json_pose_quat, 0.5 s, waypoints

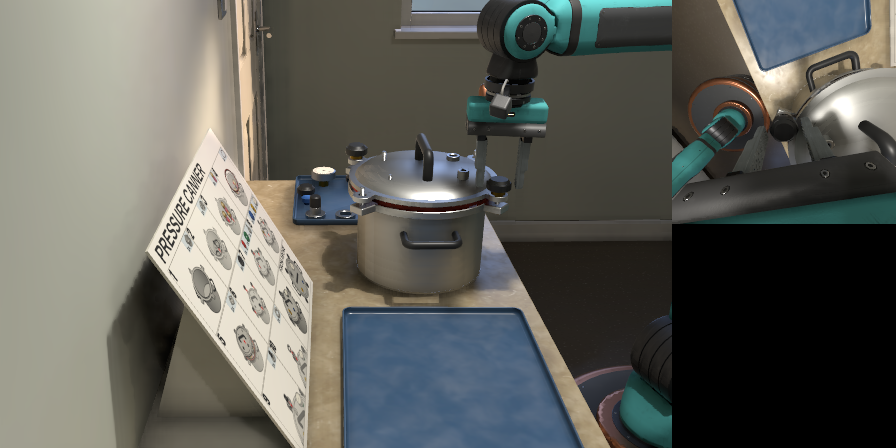R 475 87 1050, 0 0 -100, 98 -19 0, 47. Camera 820 1115 1439, -9 -91 -40, -100 9 0
{"arm": {"position": [0.475, 0.087, 1.050], "rotation": [0.002, 0.772, 0.635, 0.000], "gripper": 0.047}}

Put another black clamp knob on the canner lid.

{"arm": {"position": [0.487, 0.051, 1.141], "rotation": [0.002, 0.693, 0.721, 0.000]}}
